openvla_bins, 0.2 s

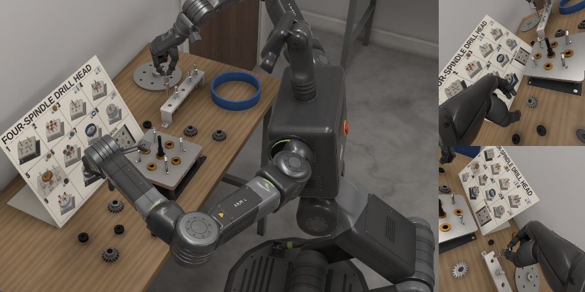R -162 -224 1975, 0 73 68, -99 8 -10, 0, tips 16 36 124, 16 55 125, 7 45 63, -10 42 56, -22 41 51. L -290 90 1729, 1 73 69, 37 64 -68, 34, tips 15 -22 124, 24 -71 125, 6 -71 125, -10 -40 66, -21 -39 60. Camera 1391, 0 -73 -68

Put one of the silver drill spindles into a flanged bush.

122 135 98 128 125 125 0 128 130 127 128 126 127 128 128 128 128 128 128 128 128 128 127 128 128 128 128 128 91 128 128 128 128 128 128 128 128 128 128 128 128 128 128 128
